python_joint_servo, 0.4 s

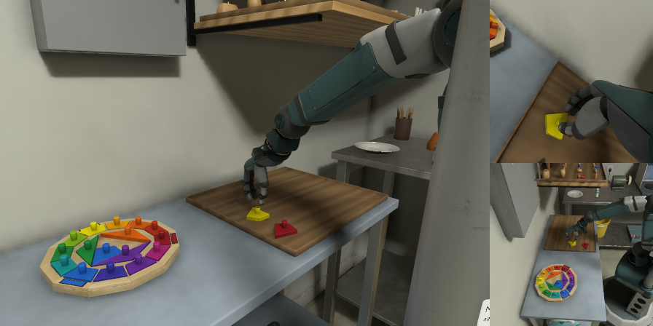R joints -19 2 118 24 0, 512 173 59, -2 -1 -100, 94 33 -2, 24, tips 15 27 124, 24 66 126, 6 66 126. Torso joints 395. Base. Camera -216 356 367, 94 -20 -28, -20 -98 1
arm.servo_j([-0.335, 0.035, 2.065, 0.413, 0.000])
arm.gripper.move(0.024)
arm.move_thumb(0.015, 0.027, 0.124)
arm.move_index(0.024, 0.066, 0.126)
arm.move_middle(0.006, 0.066, 0.126)
torso.move(0.395)
base.move(0.000, 0.000, 0.000)

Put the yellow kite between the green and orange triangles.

arm.servo_j([-0.332, 0.061, 2.101, 0.351, 0.000])
arm.move_index(0.024, 0.067, 0.126)
